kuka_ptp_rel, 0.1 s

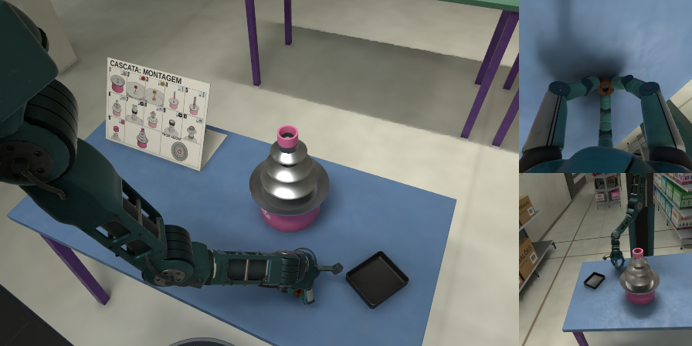R joints 51 8 53 44 -39 107, 332 -240 747, -1 0 -100, -99 14 1, 22, tips 0 -19 152, 16 9 151, -18 10 152. Torso joints 836. Camera -120 -413 1781, 57 32 -75, 42 -91 -7

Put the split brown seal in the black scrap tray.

PTP_REL {A1 -0.03, A2 -0.27, A3 0.99, A4 -0.61, A5 -0.54, A6 0.82}
GRIP(6.9)
